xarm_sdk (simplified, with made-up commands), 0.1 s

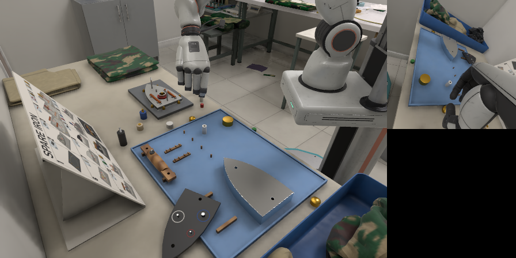R 521 118 100, 1 0 -100, -17 98 -1, 2, tips 24 50 155, 25 84 157, 9 62 105, -14 57 94, -30 55 85. Base. Camera 475 902 551, 7 -79 -61, -100 -8 -2
arm.set_servo_cartesian([521.5, 118.4, 99.7, -179.6, 0.5, -170.0])
arm.set_gripper_position(11)
arm.move_thumb(23.9, 49.7, 155.0)
arm.move_index(25.4, 83.6, 157.1)
arm.move_middle(8.9, 61.9, 105.0)
arm.move_ring(-13.8, 57.5, 93.7)
arm.move_little(-30.4, 55.1, 84.8)
base.move(0.0, 0.0, 0.0)

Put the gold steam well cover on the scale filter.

arm.set_servo_cartesian([476.9, 142.9, 92.0, -180.1, 0.1, -169.9])
arm.set_gripper_position(7)
arm.move_thumb(23.9, 49.8, 155.0)
arm.move_index(25.4, 83.2, 156.9)
arm.move_middle(8.8, 62.1, 105.4)
arm.move_ring(-13.8, 57.5, 93.8)
arm.move_little(-30.3, 55.4, 84.1)
